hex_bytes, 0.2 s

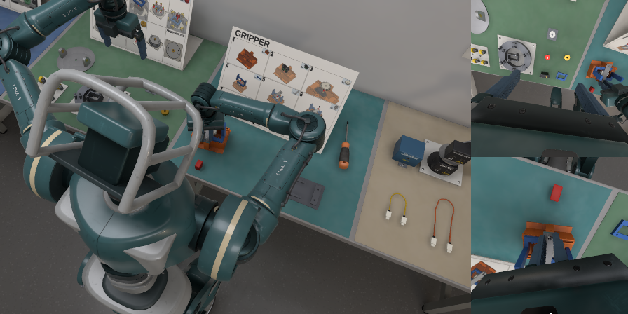R -53 971 610, 0 100 0, -100 0 -8, 15. L -292 758 780, 0 100 -1, 92 0 -39, 110. Base. Camera 1040, 4 87 48, 100 -4 0

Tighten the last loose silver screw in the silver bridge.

7F38017F17FE80325FDDB800800800800800800000800800800
